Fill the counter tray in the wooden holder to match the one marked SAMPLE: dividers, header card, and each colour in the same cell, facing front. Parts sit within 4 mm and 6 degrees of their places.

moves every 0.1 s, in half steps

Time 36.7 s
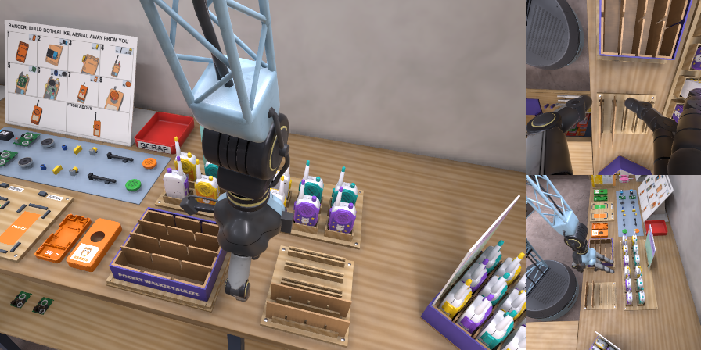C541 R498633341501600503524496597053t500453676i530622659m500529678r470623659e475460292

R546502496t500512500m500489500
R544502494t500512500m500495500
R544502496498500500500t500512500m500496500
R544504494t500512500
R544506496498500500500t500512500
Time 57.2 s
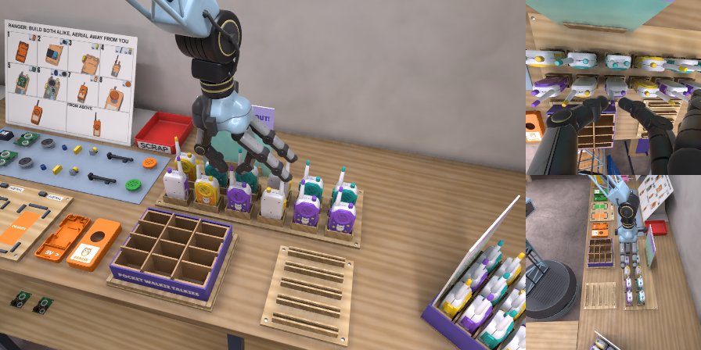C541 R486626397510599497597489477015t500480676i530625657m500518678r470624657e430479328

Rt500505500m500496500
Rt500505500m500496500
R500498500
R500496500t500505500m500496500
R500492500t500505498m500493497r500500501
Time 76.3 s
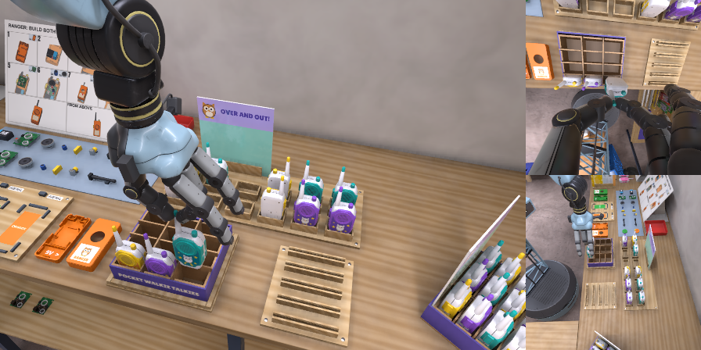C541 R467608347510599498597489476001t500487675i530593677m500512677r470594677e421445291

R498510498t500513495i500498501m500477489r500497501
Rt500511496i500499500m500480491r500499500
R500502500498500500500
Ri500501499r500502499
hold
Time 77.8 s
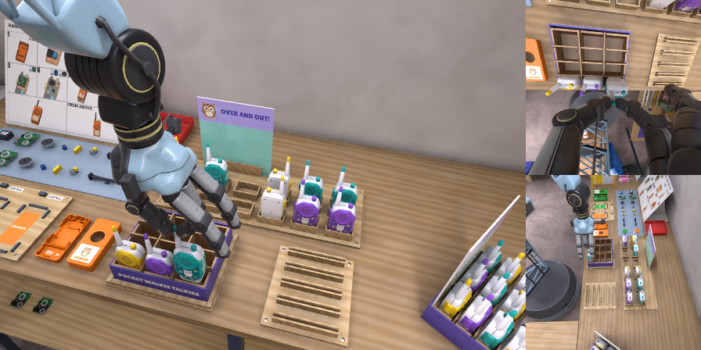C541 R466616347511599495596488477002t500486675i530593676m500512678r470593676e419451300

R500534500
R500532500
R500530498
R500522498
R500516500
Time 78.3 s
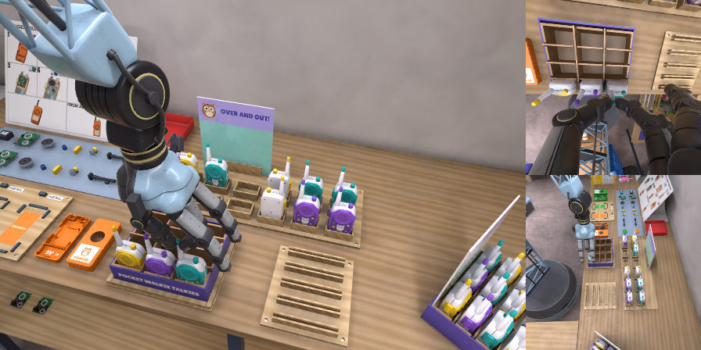C541 R466625347511599495596488477002t500486675i530593676m500512678r470593676e421455306

R500508500
hold
Rt500515493i500502500m500476488r500501500
Rt500513494i500501500m500478489
Rt500511495m500482491
Rt500504499i500499500m500494498r500499500
Rt500499500i500499500m500500501
Rm500501500
Rt500499500
Rt500499500m500500499
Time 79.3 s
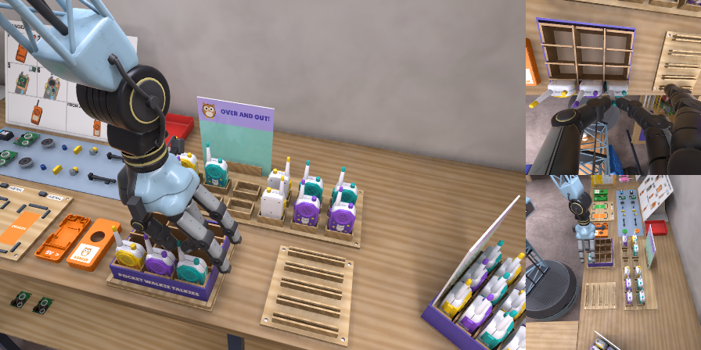C541 R466626347511599495596488477006t500485676i530593676m500514678r470593676e421456306

Rt500496500i500504498m500502499r500504498
Rt500493500i500513494m500506500r500513494
Rt500493500i500520489r500517491
Rt500496500i500517490r500520488
R500496500i500515490m500501500r500518488
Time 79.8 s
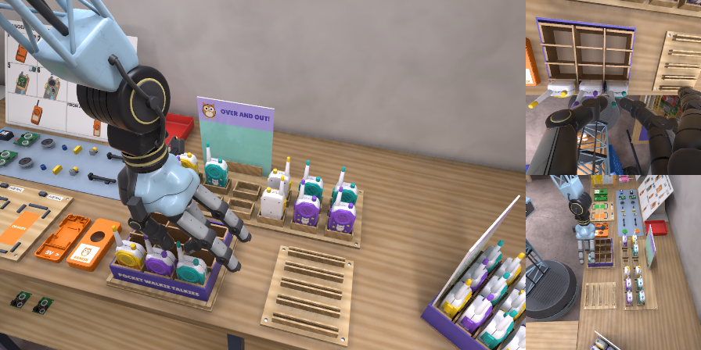C541 R466626347511599495596488477018t500478676i530611667m500520678r470610668e421456307

R500474502i500511492
R498452506500492500500i500509493r500507494
R496446524500462500500i500506495r500503497
R492456544500432500500r500502498
R492476556500414500500
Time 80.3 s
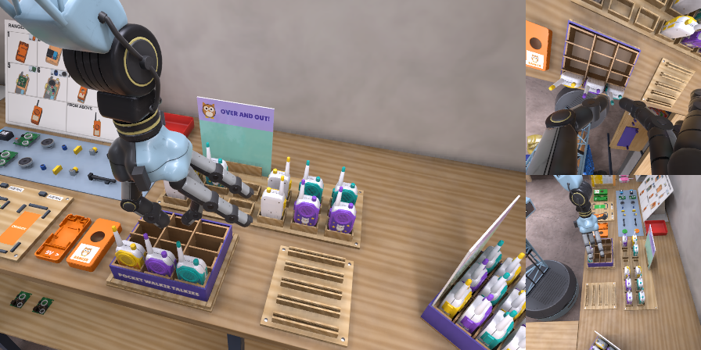C541 R465615354512599500599488512018t500478676i530624657m500520678r470621660e422450299

R490490556500408500500
R490498556502406502500r500505496
R490502554502406502500
R492502554500406502500r500502498
R492502556500406502500
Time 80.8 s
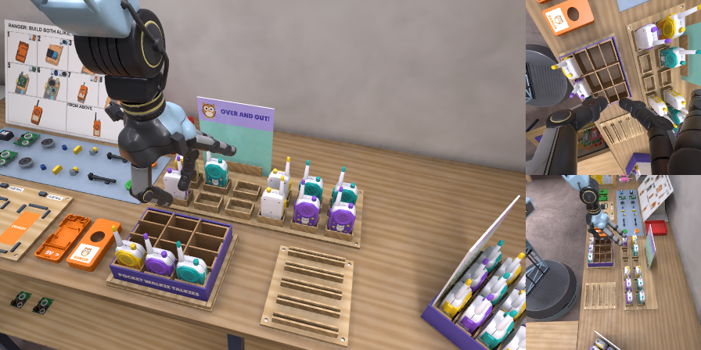C541 R462615369507599508552489585018t500478676i530624657m500520678r470625657e436451299

R492504556500406502500
R492506556500406502500
R490504556502406502500
R492504556500408502500
R492504558500408502500
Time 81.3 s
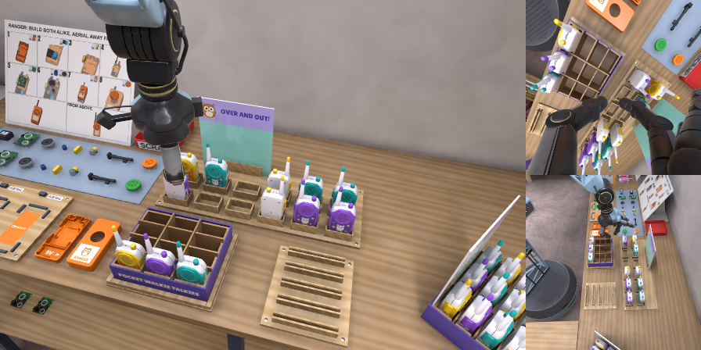C541 R459616385498599510466490594018t500478676i530624657m500520678r470624657e456458301

R492506558500406502500
R492506558500406502500
R490508558500408502500
R488518562500414502500
R490530562500426500500
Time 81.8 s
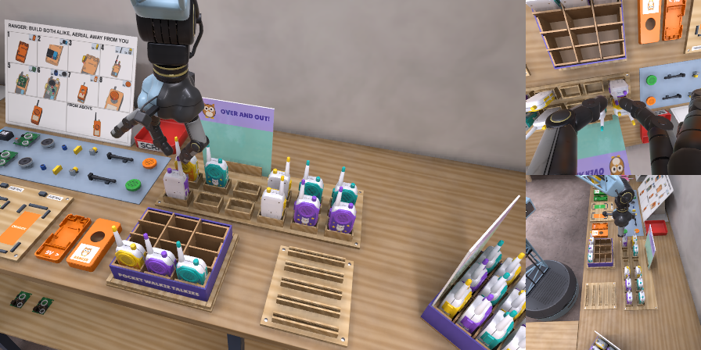C541 R456619401490599503407490535018t500478676i530624657m500520678r470624657e474474309

R494540540500458500500
R496540516502486500500
R498526502
R500512498
R500504500
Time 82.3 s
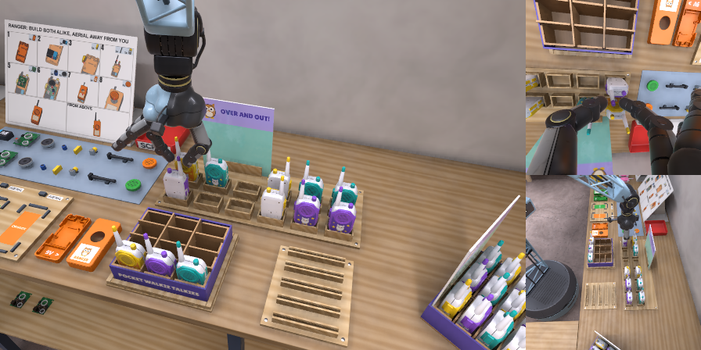C541 R456626405490599503403490523018t500478676i530624657m500520678r470624657e477483315

hold
hold
R500500498t500501500m500499500
Rt500504500m500495500
R500500498498502500500
Rt500504500m500495500
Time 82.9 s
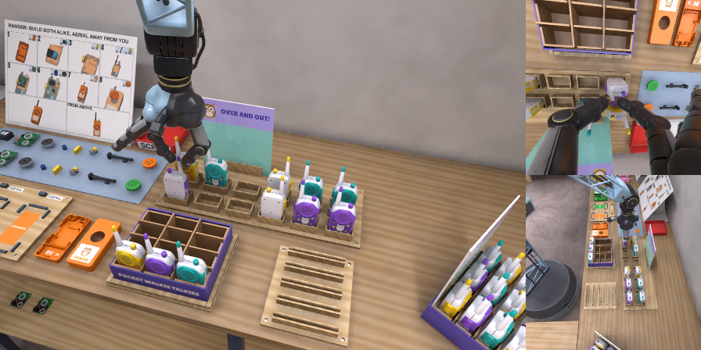C541 R456626405490599502404490524011t500481676i530624657m500516678r470624657e476483315

Rt500504500m500495500
Rt500504500m500495500
R500498500t500504500m500495500
R500492500t500504498m500493497
R500470500t500514493i500494505m500477488r500495504
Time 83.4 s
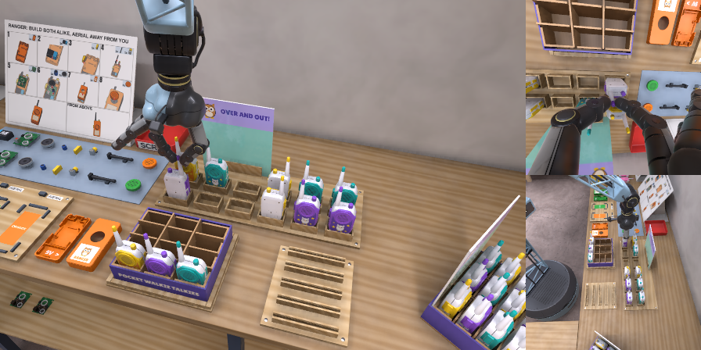C541 R456625405490599502404490524004t500484676i530624657m500512678r470624657e476483315

R502446498500504500500t500524487i500493506m500463477r500493506
R502428490500526500500t500526486i500492506m500460475r500492506
R504426484500552502500i500492506m500460475r500492506
R506436476502574500500i500492506r500492506
R508452466500588500500i500492505r500492505
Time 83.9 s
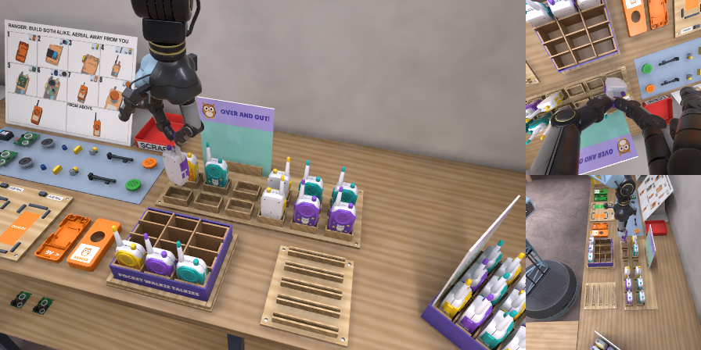C541 R457608401492599507423489563001t500486674i530612667m500510677r470612667e470469306

R508466458500592500500i500492505r500492505
R512478450500592500500i500492505r500492505
R514488446500594500500i500492505r500492505
R514492448500594500500i500492505r500492505
R512496448498592500500
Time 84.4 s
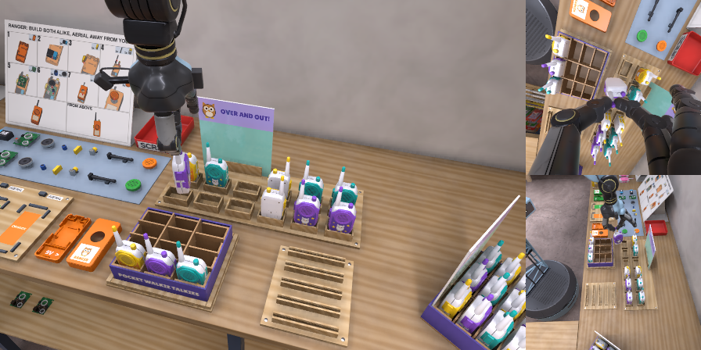C541 R460603387500599511501489599001t500486674i530600674m500510677r470600674e453454298

R512498446498592500500
R514500446500594500500
R514498448500594500500
R514498448498594500500
R514498448498594498500
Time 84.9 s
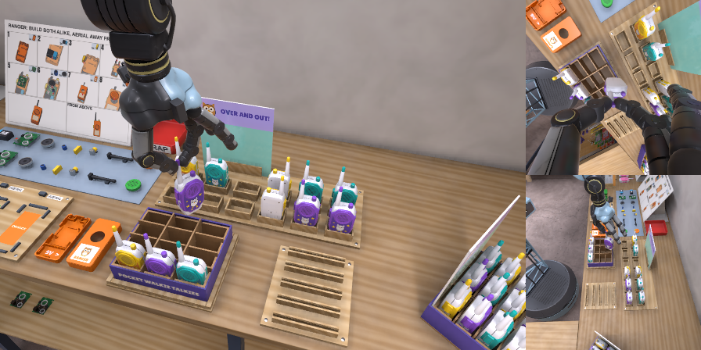C541 R464603373508599507579490561001t500486674i530598675m500510677r470598675e437448294

R512500446498594498500
R512500446498592500500
R516506444498592500500
R516514446498586498500
R512522458498556498500
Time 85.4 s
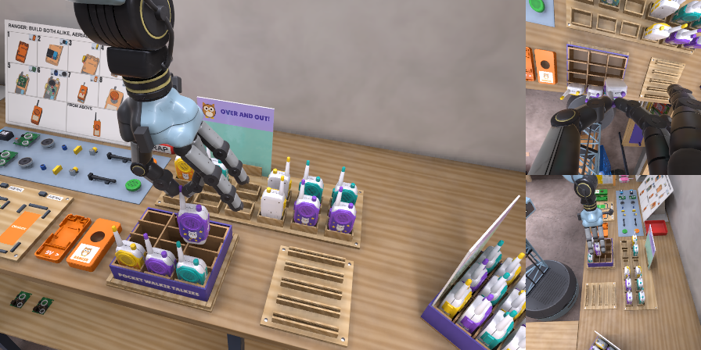C541 R468605358510599498598490483001t500486674i530598675m500510677r470598675e426447294

R508528472500524500500
R506522486500508500500
R502512494
hold
hold
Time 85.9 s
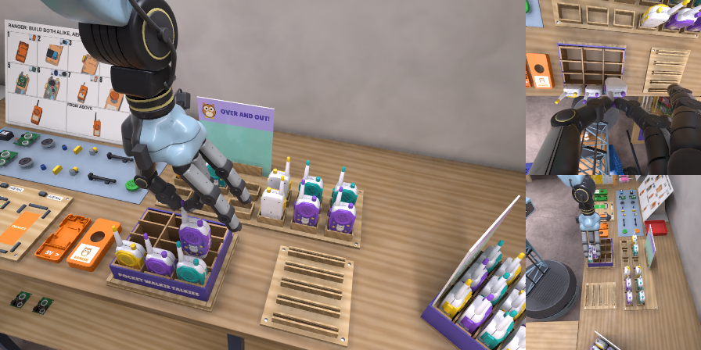C541 R469609355510599497597490476001t500486674i530598675m500510677r470598675e426448296

R500500500
hold
hold
hold
R498504502500502496500
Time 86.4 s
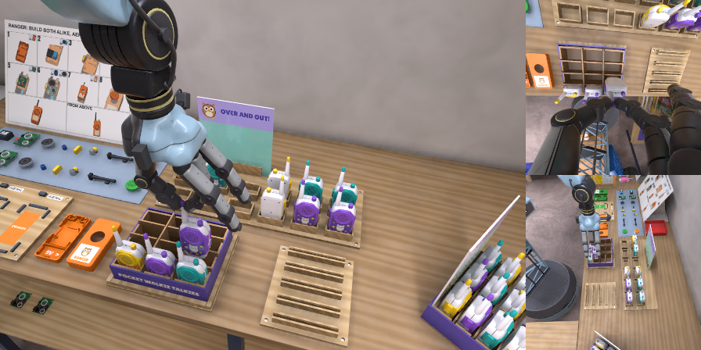C541 R469609355510599497597489476001t500486674i530598675m500510677r470598675e426448296

R496508504498502494500
R496510504
R500512500
R502514500
R500518500
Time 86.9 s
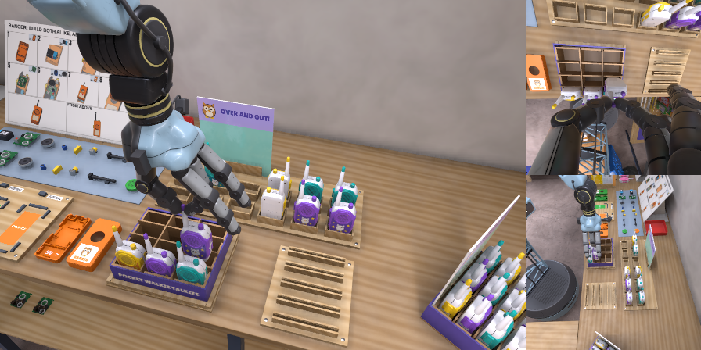C541 R468612356513599496596487476001t500486674i530598675m500510677r470598675e424450299

R498524500
R500530498
R502534500
R502534500
R500532500
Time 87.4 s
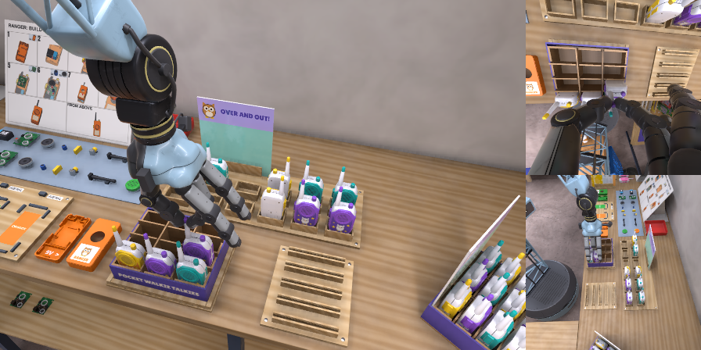C541 R468621356513599496596487476001t500486674i530598675m500510677r470598675e425455305

R498528500
R498524500
R500516500
R502508498
hold
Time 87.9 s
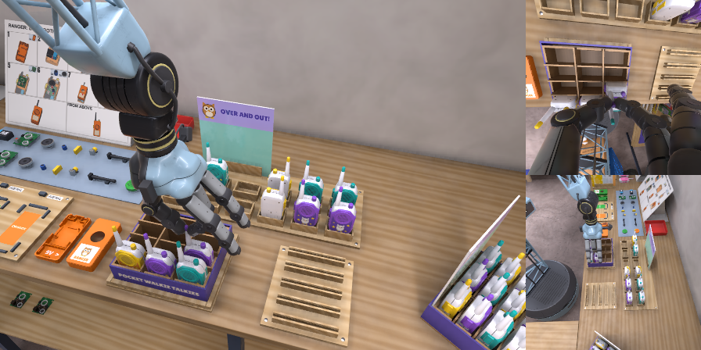C541 R468626356513599496596487476001t500486674i530598675m500510677r470598675e426458309

hold
R500500500
Rt500519491m500469482
Rt500507497m500489495
Rt500499500m500500501
Rm500501500
Rt500499500
Rm500500499
Rt500497499m500502499
Rt500494500i500509495m500506500r500509495
Rt500493501i500515491m500507500r500515491
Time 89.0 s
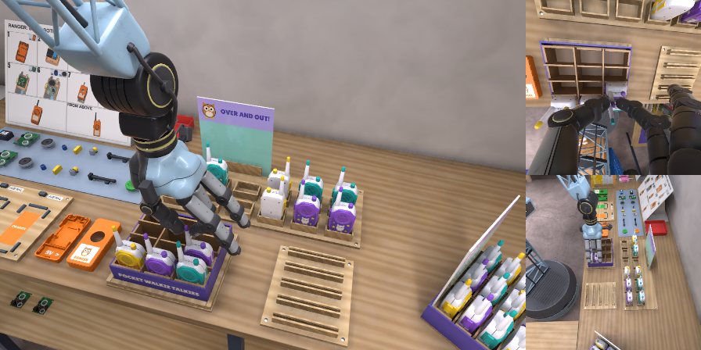C541 R468626356513599496596487476010t500482674i530600675m500515677r470600675e426458309

Rt500495501i500519487m500505500r500515490
R500496500t500498501i500517488m500502500r500513490
R502474500t500501501i500512491r500513490
R506452504500492500500i500507494r500510492
R518446514500462500500t500501500i500503497r500506495
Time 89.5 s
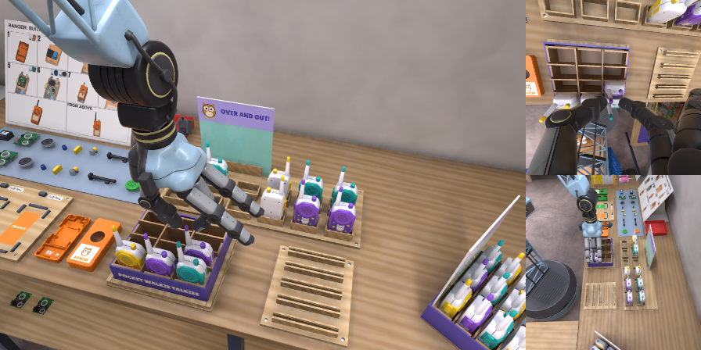C541 R469621356513599497597487478018t500478676i530623659m500520677r470622659e426455305

R534458526500432500500i500502498
R542476530500420500500i500505496
R540488530500420502500r500501499
R536496528500422502500i500503497
R536500528500424500500
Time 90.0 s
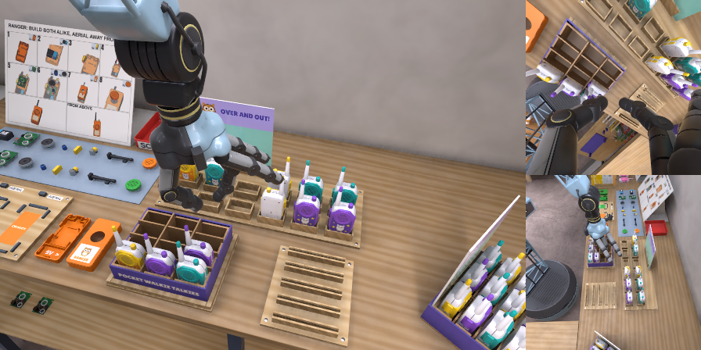C541 R478614364511599505588487546018t500478676i530625657m500520677r470624657e442452298

R536502526500426500500
R534502526500426502500
R536502526500426502500
R538504526500424502500
R536504528500424502500
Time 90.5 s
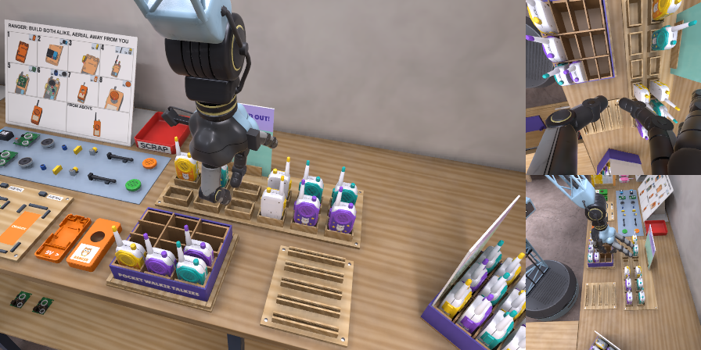C541 R488615371505599510535488593018t500478676i530625657m500520677r470625657e463456295

R538502528500422502500e596532479
R540504530500418502500e598538479
R542504532500416502500e594544483
R540504532500416500500e588550485
R540504532500416500500e582554487
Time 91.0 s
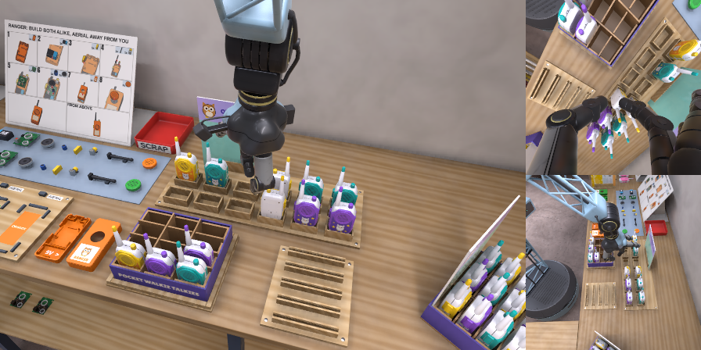C541 R498616380496599510459489591018t500478676i530625657m500520677r470625657e487466290

R540506532500414500500
R540506532500414500500
R542514534500418500500
R546524538500422500500
R538536532500444500500
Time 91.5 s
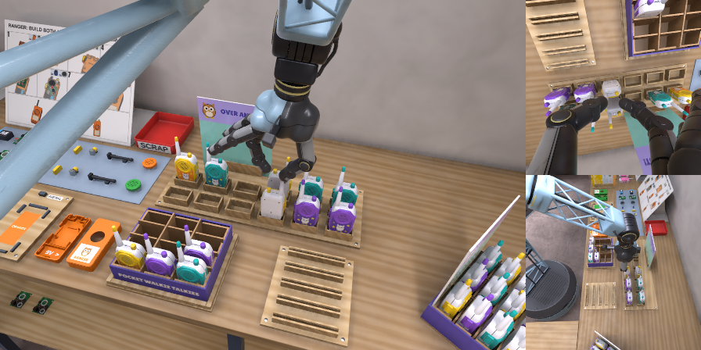C541 R510619388490599504407489534018t500478676i530625657m500520677r470625657e505485291

R518542518500476500500
R504534504
R498518500
hold
R500500500
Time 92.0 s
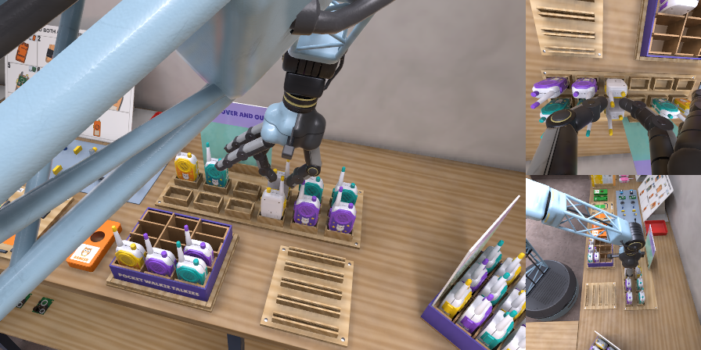C541 R512626391490599502403489524018t500478676i530625657m500520677r470625657e508492294

hold
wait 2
R502500500t500502500m500499500
R502500502t500504500m500496500
Rt500504500
Rt500504500m500496500
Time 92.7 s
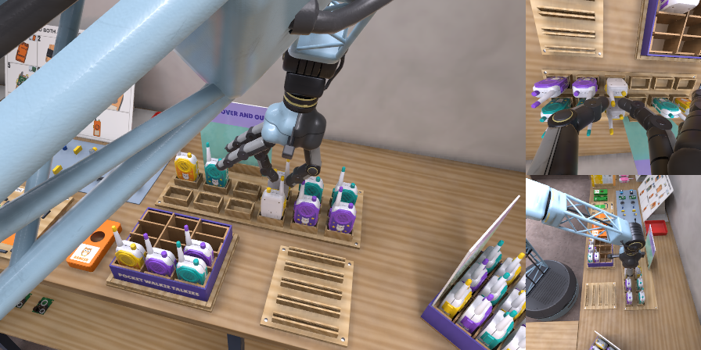C541 R512626391490599503404489524012t500481676i530625657m500517678r470625657e508492294

Rt500504500m500496500
Rt500504500
R500498500t500504500m500496500
R500492500t500501500m500499500
R500470500t500510496i500496503m500484493r500496503
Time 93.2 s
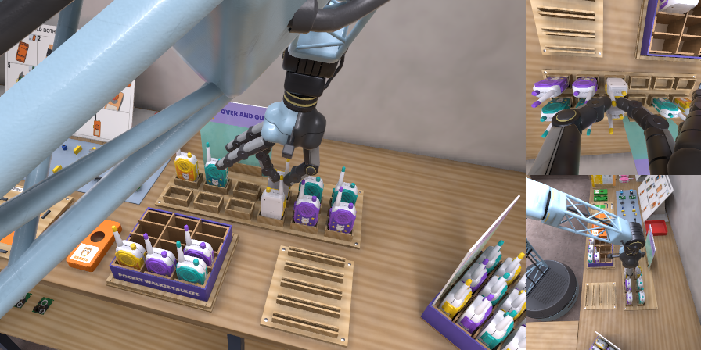C541 R512626391490599503404489524006t500485676i530625657m500514678r470625657e508492294

R498444498500502500500t500520490i500493506m500469483r500493506
R490420494500524500500t500527485i500493506m500460475r500492506
R478414490500548500500i500492506m500462476r500492506
R462430486500568500500t500526486i500492506m500461476r500492506
R452454480500578500500i500492506r500492505
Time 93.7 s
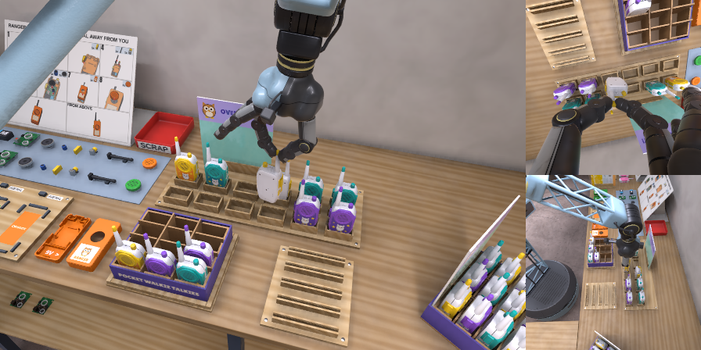C541 R508607389492599506416490554001t500487675i530614665m500512677r470614665e499476289

R446474478498582502500i500492505r500492505
R442486478498580502500i500492505r500492505
R442494478500578500500i500492505r500492504
R440496476500580500500i500492505r500492504
R440496476500580500500i500492504r500493504
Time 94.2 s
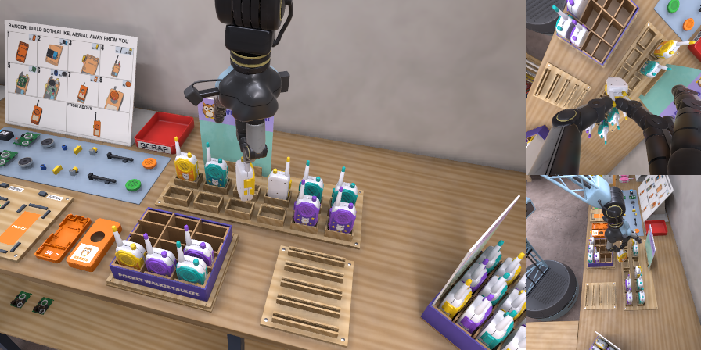C541 R493603383498599510477490597001t500487675i530603673m500512677r470601672e478460289

R442498478500578500500
R442500478500576500500r500496503
R442498478500576500500i500497501r500496502
R442498478500576500500
R442498478500576500500e426482509
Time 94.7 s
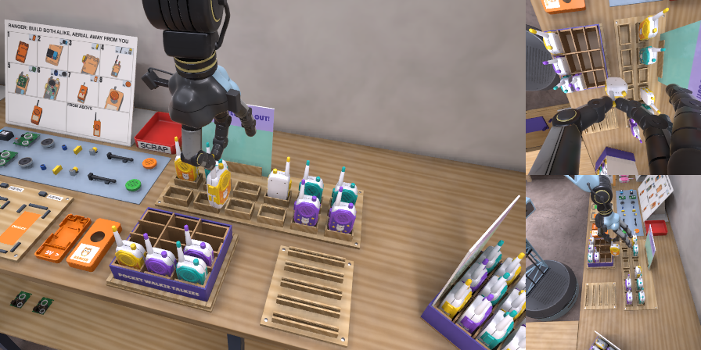C541 R477603377505599509549489587001t500487675i530595676m500512677r470595676e455451292

R444498480500576500500
R444498478498576500500
R442498476498578500500
R444500474500578500500
R448500468500580500500
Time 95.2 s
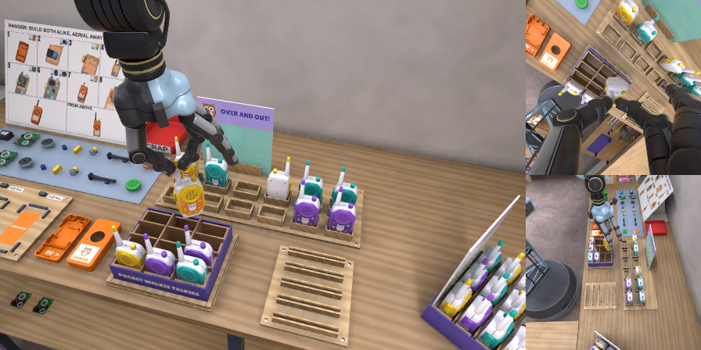C541 R462603371510599504594490532001t500487675i530595676m500512677r470594676e436448294

R456502452498582500500
R464508438498578500500
R478522450500552500500
R492532472500522500500
R498528490498506500500
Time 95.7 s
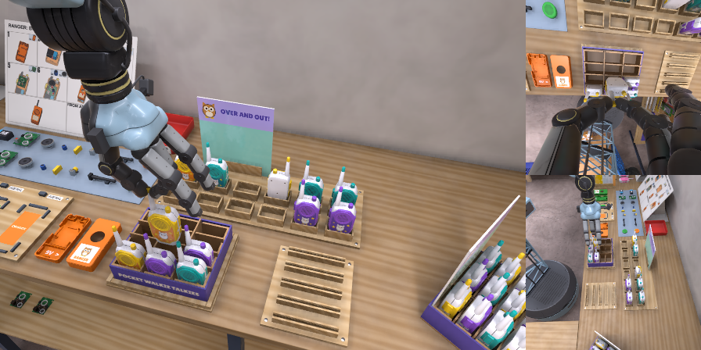C541 R454607359510600498597490477001t500487675i530595676m500512677r470594676e425446294

R500514496
hold
hold
hold
R500500500
R500500500
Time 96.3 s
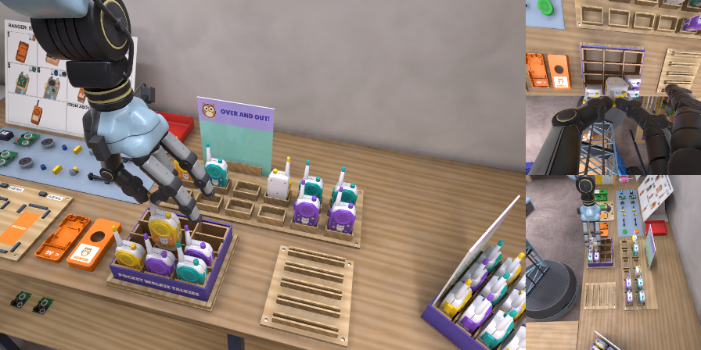C541 R453609359510599497597490476001t500487675i530595676m500512677r470594676e425447295

hold
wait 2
R500502500500502498500
R498508500
R498510500
R500512500
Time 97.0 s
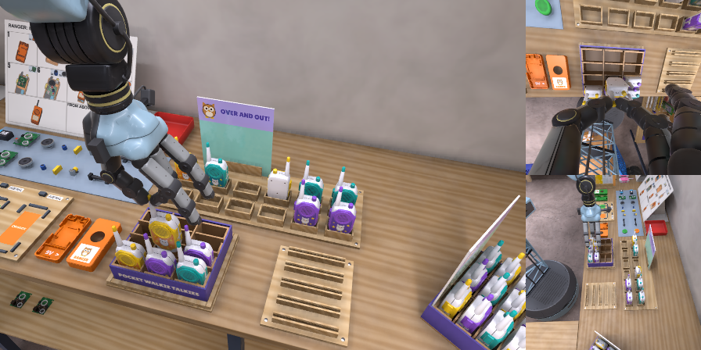C541 R453611359511599497596489476001t500487675i530595676m500512677r470594676e424448296

R500514500
R500518500
R500524500
R500530500
R500534500
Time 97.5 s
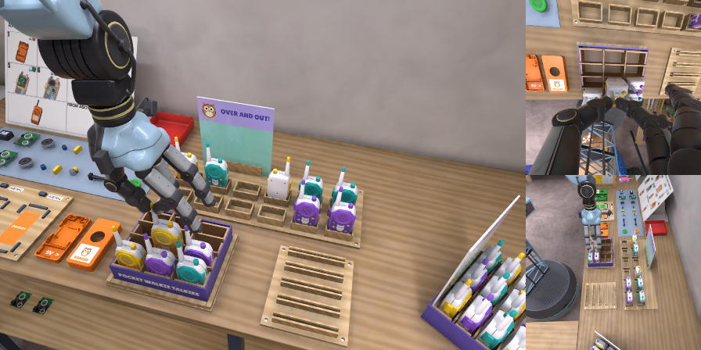C541 R453617359511599497596489476001t500487675i530595676m500512677r470594676e425451301

R500536500
R500532500
R500528500
R500522500
R500516500
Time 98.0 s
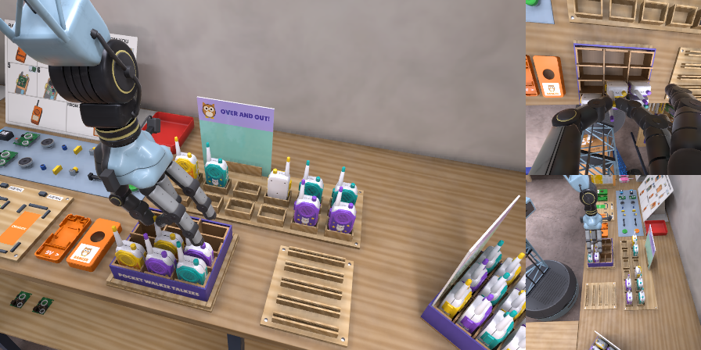C541 R453625359511599497596489476001t500487675i530595676m500512677r470594676e425456307

R500508498
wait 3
Rt500513494m500478490
Rt500500501m500499500
Rt500499500m500501500
hold
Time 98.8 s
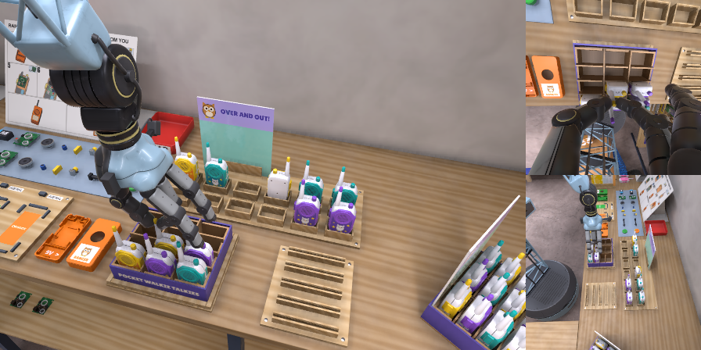C541 R453626359511599497596489476005t500485676i530595676m500514678r470594676e425456307

R502502500t500500499m500500499
Rt500499499
Rt500496500m500503500
Rt500495500m500504500
hold
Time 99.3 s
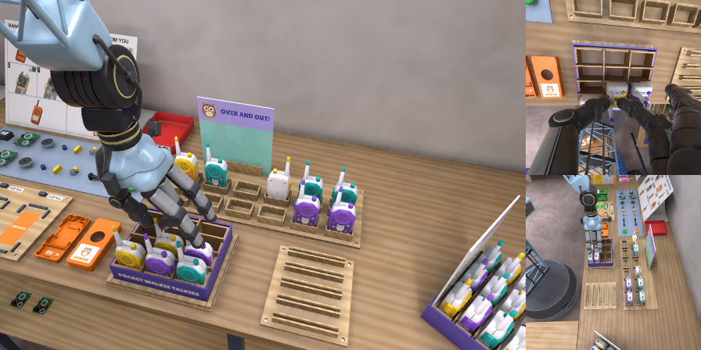C541 R453626359511599497596489476011t500482675i530595676m500516677r470594676e425457307

Rt500499500m500501500
R500488500t500499500i500514493m500501500r500514492
R500466500t500499501i500520489m500501501r500520489
R504450516t500498501i500522486r500520488
R514446546i500515489m500501501r500517488
